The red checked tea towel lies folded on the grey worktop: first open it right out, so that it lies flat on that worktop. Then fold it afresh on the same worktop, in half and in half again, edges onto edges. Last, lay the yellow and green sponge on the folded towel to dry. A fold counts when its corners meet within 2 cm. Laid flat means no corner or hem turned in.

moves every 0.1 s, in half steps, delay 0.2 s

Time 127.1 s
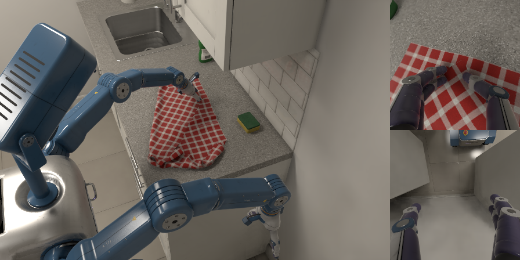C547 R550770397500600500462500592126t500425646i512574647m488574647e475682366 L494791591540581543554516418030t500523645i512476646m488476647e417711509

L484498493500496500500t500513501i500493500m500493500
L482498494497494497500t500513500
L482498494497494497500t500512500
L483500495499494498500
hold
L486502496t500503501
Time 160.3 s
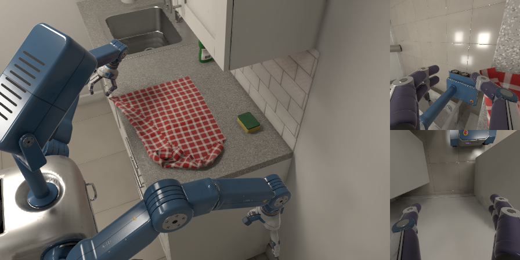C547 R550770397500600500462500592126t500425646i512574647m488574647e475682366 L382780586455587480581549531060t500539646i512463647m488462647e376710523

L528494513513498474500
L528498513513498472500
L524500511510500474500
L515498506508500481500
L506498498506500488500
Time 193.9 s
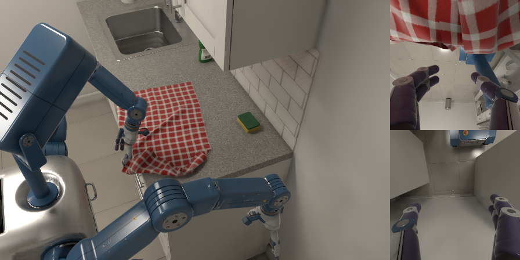C547 R550770397500600500462500592126t500425646i512574647m488574647e475682366 L420784495463592485538501407061t500539646i512462646m488462647e378675504

L508462507500500497500
L505466506502500499500
L503474503
hold
L493494501
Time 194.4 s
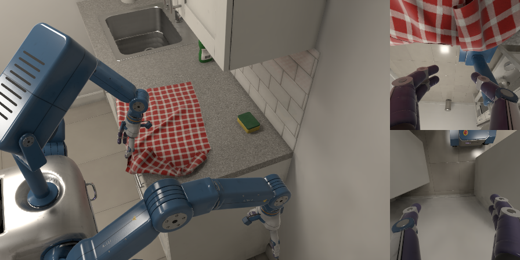C547 R550770397500600500462500592126t500425646i512574647m488574647e475682366 L424776496465593486538501408061t500539646i512462646m488462647e378670499

hold
hold
hold
hold
hold
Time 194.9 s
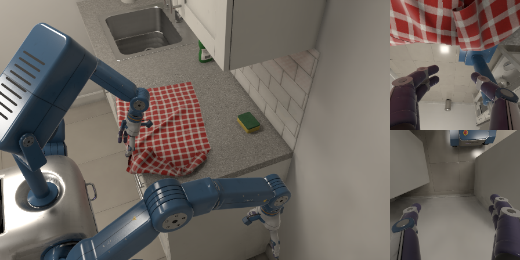C547 R550770397500600500462500592126t500425646i512574647m488574647e475682366 L424775496465593486538501408061t500539646i512462646m488462647e378669499

L507494512501500494500t500510500i500490500m500491500
L526492523502502490500t500522500i500479500m500479500
L548488534506504485500t500531500i500468500m500468500
L562488542506506479500t500526500i500472500m500472500
L572490547507508477500t500515500m500483499
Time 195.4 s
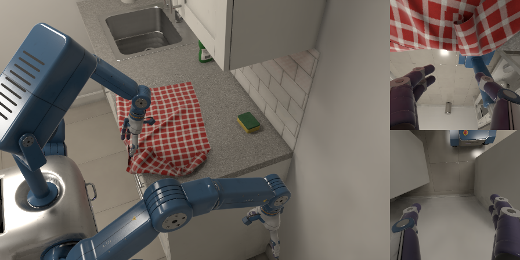C547 R550770397500600500462500592126t500425646i512574647m488574647e475682366 L430775499470595488537500407098t500558647i512443647m488444648e380668497

L571492550507508477500
L569494550508508478500t500504499
L567494548508508478500t500503499
L569496547508508478500t500501499m500499500
L569498547510508477500
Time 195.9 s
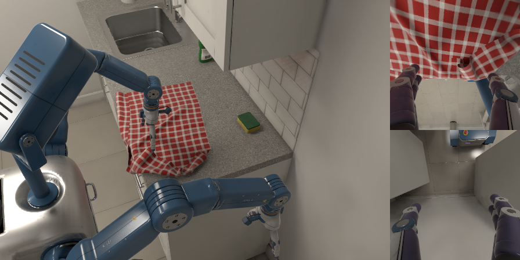C547 R550770397500600500462500592126t500425646i512574647m488574647e475682366 L451773512488599495529499404126t500575646i512426647m488427647e389668494

L567504548508510475500
L568510553509512472500
L571516556509512470500
L571520556509512472500
L568526553508512475500
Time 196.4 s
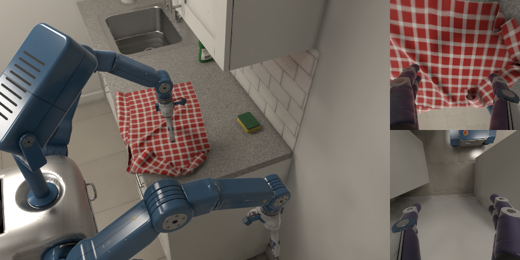C547 R550770397500600500462500592126t500425646i512574647m488574647e475682366 L471775525510599502520500402126t500575645i512426647m488426647e398672496

L563532547508510478500
L557540539506506482500
L548544528504502489500
L532544518502500493500
L519544511
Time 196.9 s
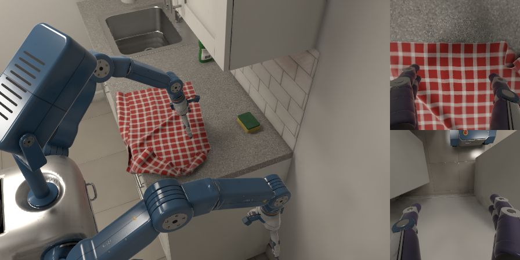C547 R550770397500600500462500592126t500425646i512574647m488574647e475682366 L489784537525597506512503401126t500575645i512426647m488426647e410682498

L505532506
L496522501
hold
L490502500
hold
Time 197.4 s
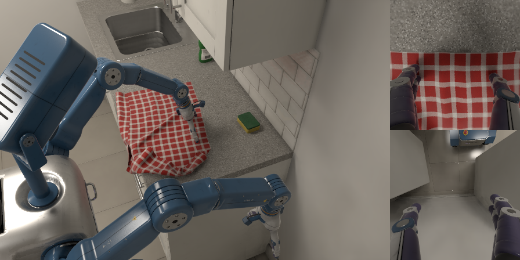C547 R550770397500600500462500592126t500425646i512574647m488574647e475682366 L492792538527596506512503401126t500575645i512426647m488425647e415688498

hold
L501500504502498499500
L509498508m500501500
L517498512502496496500
L523498515502494493500t500499501
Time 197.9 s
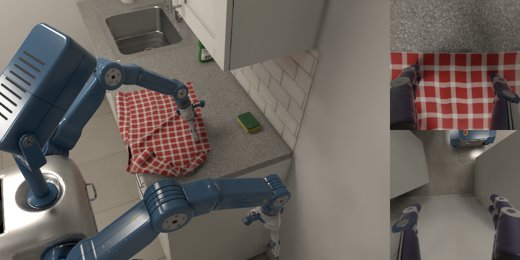C547 R550770397500600500462500592126t500425646i512574647m488574647e475682366 L493792539528596506513503401126t500576645i512426647m488426647e416688498

L524498517502492493500
L525498518502492493500
L529498517502492493500
L532498518504492492500
L532500518504492492500
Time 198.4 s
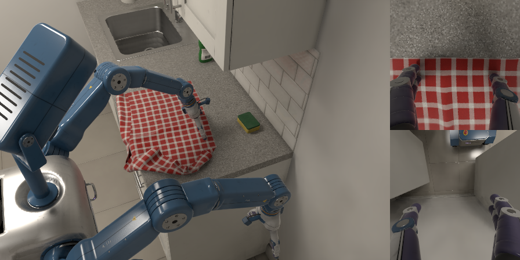C547 R550770397500600500462500592126t500425646i512574647m488574647e475682366 L502792543533594509519503402126t500575646i512426647m488426647e421693498

L529500517504492492500
L531498519504492492500
L529500517504492492500
L526506513502492493500
L520508509503492495500
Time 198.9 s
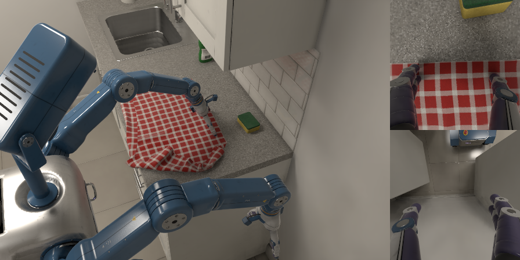C547 R550770397500600500462500592126t500425646i512574647m488574647e475682366 L512792548538592513525503403126t500576646i512426647m488426647e426701496

L516512507502492496500m500501500
L513516507500494497500
L508518504500494497500t500498501
L500520497
Lm500502501
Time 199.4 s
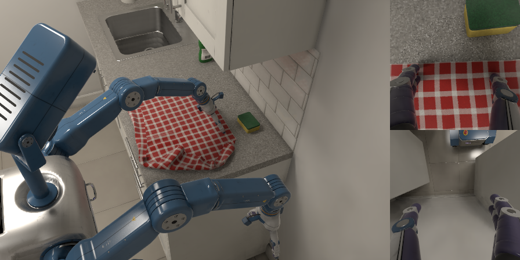C547 R550770397500600500462500592126t500425646i512574647m488574647e475682366 L520792552542589516530503405126t500576645i512426647m488425646e430709495

L480520488t500497501
hold
Lm500502501
Lt500498500
Lm500501501
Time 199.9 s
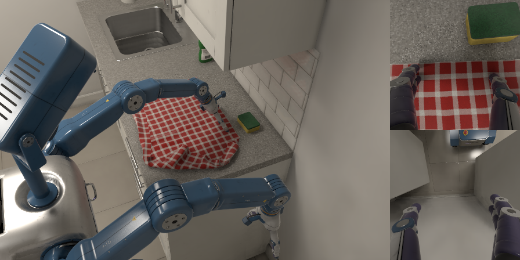C547 R550770397500600500462500592126t500425646i512574647m488574647e475682366 L522792553543588518531504405126t500574646i512426647m488426647e431711495

Lt500499500
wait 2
L474504480t500495500i500511500m500511500
L473486476
L475470466498500504500m500508499
L478466454497502503500t500497500
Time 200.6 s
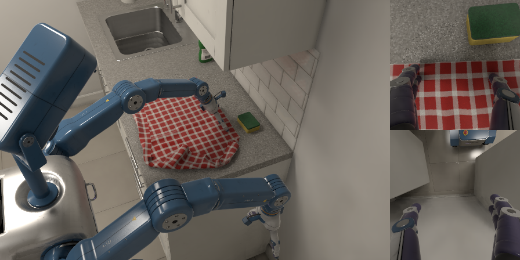C547 R550770397499600500462500592126t500425646i512574647m488574647e475682366 L522789553543588518531504405122t500571646i512432648m488432648e430708495

L483466437495508504500t500497500
L488470425494514505500t500497500
L496476418495518507500i500502500m500502500
L500484418495522507500t500492502i500508501m500507501
L505492414495522507500t500497500i500501500m500502500
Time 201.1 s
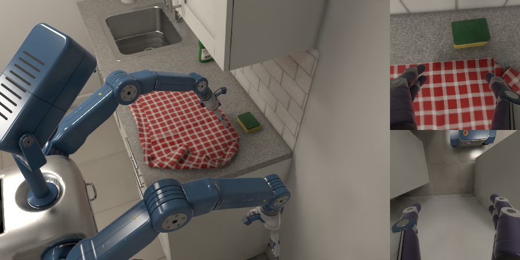C547 R550770397499600500462500592126t500425646i512574647m488574647e475682366 L522778541544588514525503403112t500566646i512437647m488437647e428694490

L506498418497522505500t500500499i500498500m500498500
L509500418499522506500
L509500426502522506500t500502499
L508498437502518506500
L508496455500514503500
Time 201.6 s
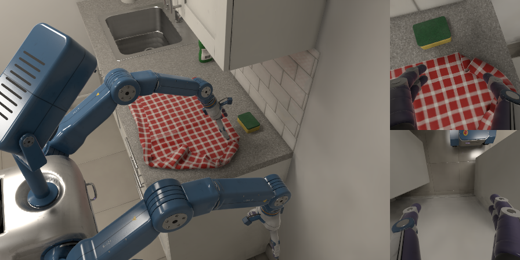C547 R550770397500600500462500592126t500425646i512574647m488574647e475682366 L525776521542591505505503400109t500564645i512438647m488438647e431689481

L501496473500508500500
hold
L494498499500500500500
hold
hold
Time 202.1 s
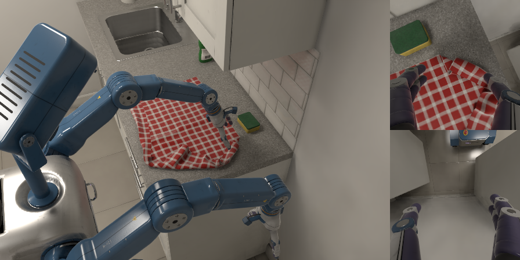C547 R550770397500600500462500592126t500425646i512574647m488574647e475682366 L527776513540592502497504400110t500564645i512437647m488437647e433689478

L495498497498492501500t500492500i500504499m500505499
L495496494498484501500t500486500i500510499m500511499
L498498491497476503500i500511500m500511500
L500498490497470503500i500512500m500512500
L501500489497464505500t500496500i500513500m500513500
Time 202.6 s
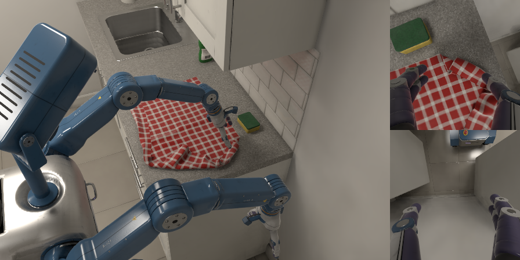C547 R550770397500600500462500592126t500425646i512574647m488574647e475682366 L528776513539592504504503400094t500555645i512444646m488444646e433689476

L501500489497464505500t500497500i500512500m500512500
L498504488497464505500t500495500i500512500m500512500
L497506490498464504500t500493500i500511500m500506500
L494508489498464504500t500492500i500505500m500505500
L494510489498464504500t500491500i500505500m500505500
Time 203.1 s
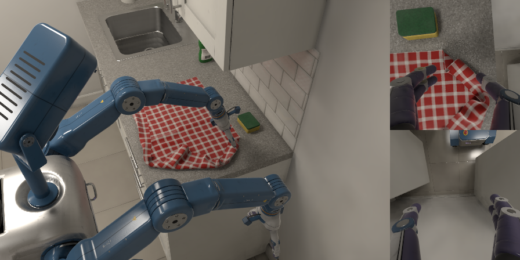C547 R550770397500600500462500592126t500425646i512574647m488574647e475682366 L529777511532594512534500406070t500547645i512461647m488461646e437691472

L492514491498464504500t500498500i500501500m500501500
L491516489498464504500t500496500i500506500m500505500
L487522487499464506500t500496500i500501500m500502500
L486524489499464506500t500495500
L483526488499464506500t500498500i500501500m500502500
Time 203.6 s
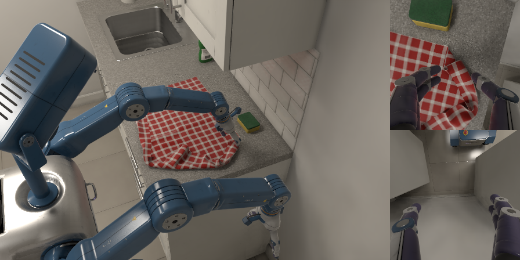C547 R550770397500600500462500592126t500425646i512574647m488574647e475682366 L531779509525595520562500422056t500539645i512467647m488466647e440696469

L479534486501464507500t500493499i500506499m500506499
L474550487501464507500t500498500i500499500m500499500
L472564487501466507500i500498500m500498500
L470564488501472507500
L467556488501478507500
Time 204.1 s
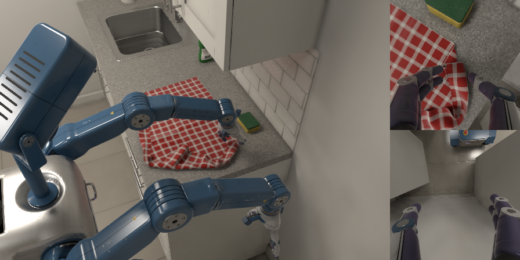C547 R550770397500600500462500592126t500425646i512574647m488574647e475682366 L532784509516595528583502445046t500533645i512470646m488469646e445705467

L466538489501488507500
hold
hold
hold
hold
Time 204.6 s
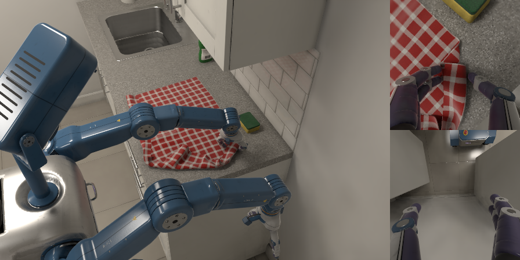C547 R550770397500600500462500592126t500425646i512574647m488574647e475682366 L533790509512594531590503457050t500534645i512467647m488467646e447712466

hold
L459520487
hold
hold
hold
hold
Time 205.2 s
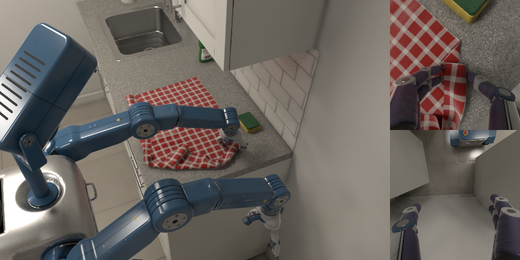C547 R550770397500600500462500592126t500425646i512574647m488574647e475682366 L533790509512594531590503456050t500534645i512467647m488467646e447711466

L462526487502500506500
L462528487504500505500
hold
hold
hold
hold
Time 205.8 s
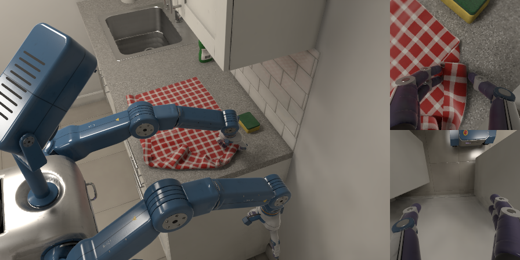C547 R550770397500600500462500592126t500425646i512574647m488574647e475682366 L532790508513593533590503456050t500534645i512467647m488467646e446710465

hold
Lt500495500i500505500m500505500
hold
Lt500495500i500505500
Lt500495500i500505500m500505500
Lt500495500i500505500m500505500
Lt500495500i500505500
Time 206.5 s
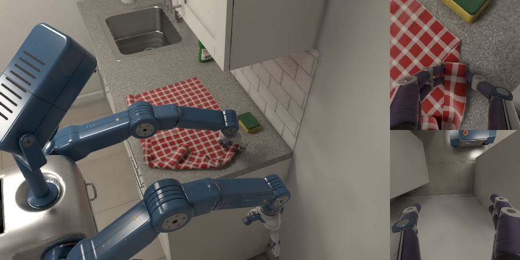C547 R550770397500600500462500592126t500425646i512574647m488574647e475682366 L532790508513593533590503457040t500529645i512472647m488471646e446710465

Lt500495500i500505500m500505500
Lt500495500i500505500m500504500
Lt500495500i500505500m500505500
Lt500495500i500505500m500505500
Lt500495500i500505500
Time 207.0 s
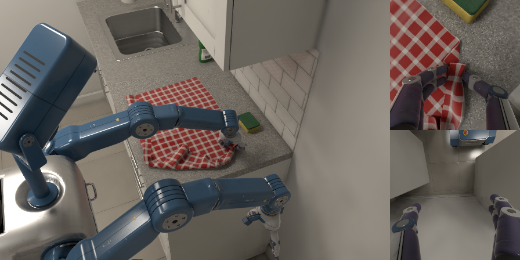C547 R550770397500600500462500592126t500425646i512574647m488574647e475682366 L532790508513593533590503457026t500522645i512479647m488478646e446710465

Lt500495500i500505500m500505500
Lt500495500i500505500m500505500
Lt500495500i500505500m500505500
Lt500495500i500505500m500505500
L462526492t500495500i500505500m500505500
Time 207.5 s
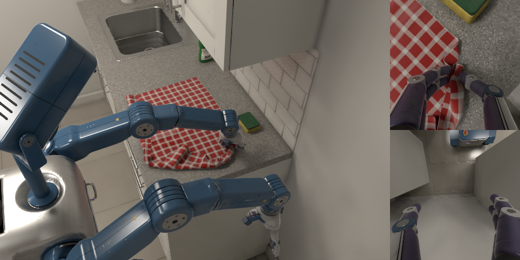C547 R550770397500600500462500592126t500425646i512574647m488574647e475682366 L532790508513593533590503457014t500515646i512485647m488484647e446710465

Lt500494500i500505500m500505500
Lt500494500i500505500m500506500
L463524489t500494500i500505500m500506500
Lt500493499i500506499m500507499
Lt500497499i500507500m500508499
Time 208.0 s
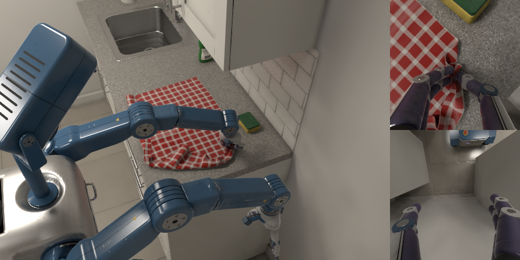C547 R550770397500600500462500592126t500425646i512574647m488574647e475682366 L533790509513593533590503457003t500509647i512491647m488488647e446710465

Li500507499m500508498
Lt500495498i500505498m500504498
Lt500488495i500507496m500508496
L463524489t500482492i500511494m500512495
L466512486498506504500t500479489i500515492m500515493
L472494484496512501500
L479476484493516498500i500515493
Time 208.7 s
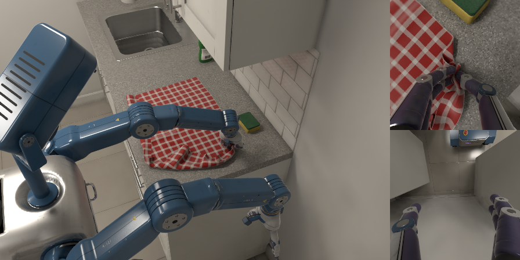C547 R550770397499600500462500592126t500425646i512574647m488574647e475682366 L533790508514593533589502455000t500507647i512494647m488492647e446709465

L482472484493516498500
L479488486494512499500
hold
hold
hold
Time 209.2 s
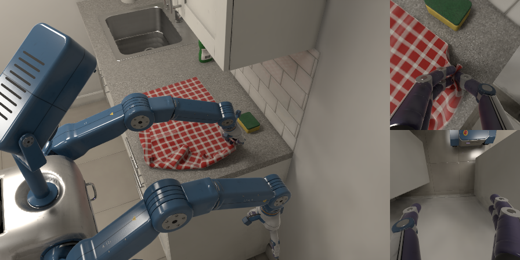C547 R550770397500600500462500592126t500425646i512574647m488574647e475682366 L535782507523593528584496446000t500507646i512494647m488493647e444700465

L472518491
L472516491
L477512488498504504500
L482508484498510504500
L490504478500518503500
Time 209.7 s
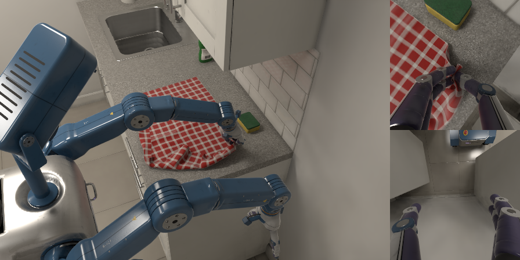C547 R550770397500600500462500592126t500425646i512574647m488574647e475682366 L535782507523593528584495445000t500507646i512494647m488493647e443700465

L494500474501524502500
L497504471503528500500
L502508470504528502500
L502516470506528501500
L501520473506528501500
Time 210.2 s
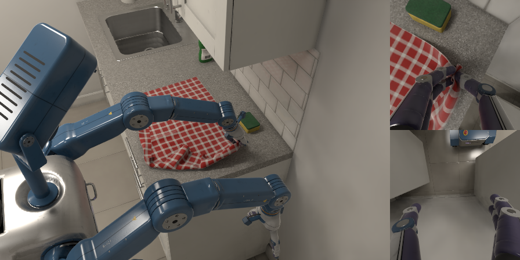C547 R550770397500600500462500592126t500425646i512574647m488574647e475682366 L540779502531592525570496429000t500507646i512494647m488493647e443699463

L501526473508528501500
L503530472508526501500
L498532476508522501500
L495530481507518502500
L487524487504510502500
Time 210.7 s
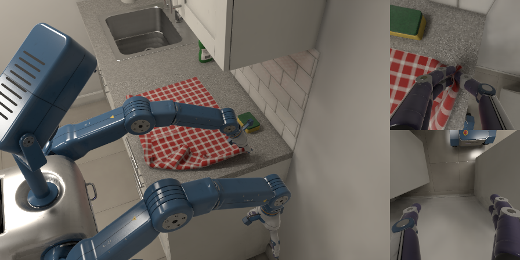C547 R550770397500600500462500592126t500425646i512574647m488574647e475682366 L546782497538589524553500415000t500507646i512494647m488493647e445702461

hold
hold
hold
hold
L480528488498506504500
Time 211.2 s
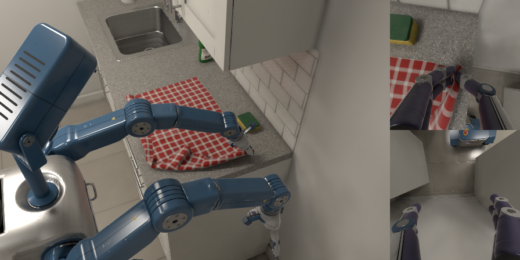C547 R550770397500600500462500592126t500425646i512574647m488574647e475682366 L547783496541588525549502413000t500507646i512494647m488493647e445702460

L483540483498510504500
L485548479498512504500
L485544479498512504500
L482534484498508504500
L476524489498504504500
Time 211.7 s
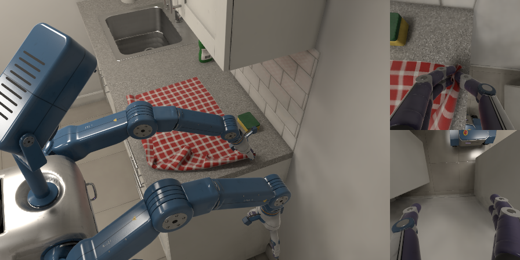C547 R550770397500600500462500592126t500425646i512574647m488574647e475682366 L549788494543588521542501409000t500507646i512494647m488493647e447706460

L471520493
hold
hold
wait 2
Lt500483491i500513494m500512494
Lt500495495i500502497m500502497
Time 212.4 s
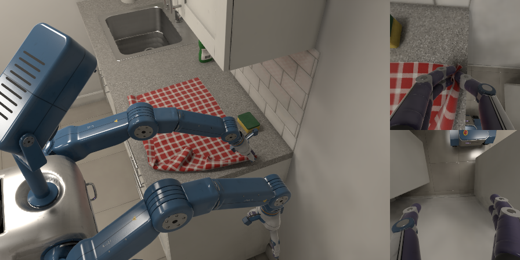C547 R550770397500600500462500592126t500425646i512574647m488574647e475682366 L550788493544587520540501409000t500507646i512494647m488493647e447707461

Lt500511499i500488499m500488500
Lt500519499i500482499m500482500
L470522491t500521501i500480501m500480501
Lt500513500i500488500m500488500
Lt500505500i500495500m500495500
Li500499500
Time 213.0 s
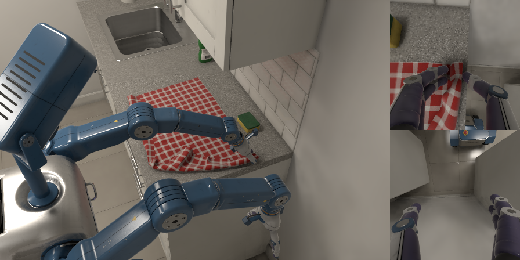C547 R550770397499600500462500592126t500425646i512574647m488574647e475682366 L550789493544587520540501409035t500527645i512475647m488475647e447707461

L473522489t500499500m500501500
L476524483497502505500
L480524472495502504500
L486524460494504502500
L488524450492506499500
